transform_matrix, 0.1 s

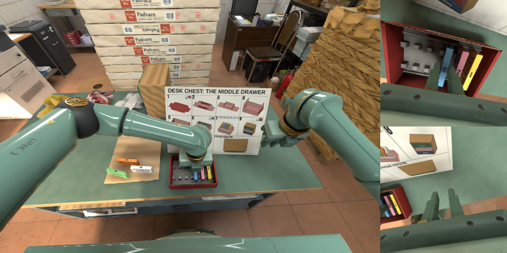R 394 -290 165, 17 1 -98, -2 -100 -1, 20. L 358 -29 48, 0 0 -100, 1 -100 0, 17. Base. Head -2 50. Camera 130 -3 588, 64 -2 -77, -3 -100 0
right matrix: 0.985 -0.020 0.173 0.394 -0.023 -1.000 0.010 -0.290 0.173 -0.014 -0.985 0.165; gripper: 0.020
left matrix: 1.000 0.005 0.003 0.358 0.005 -1.000 -0.004 -0.029 0.003 0.004 -1.000 0.048; gripper: 0.017
base: 0.000 0.000 0.000
head: -0.031 0.875

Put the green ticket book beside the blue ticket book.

left matrix: 0.999 -0.038 0.003 0.359 -0.038 -0.999 -0.005 -0.021 0.004 0.004 -1.000 0.073; gripper: 0.026
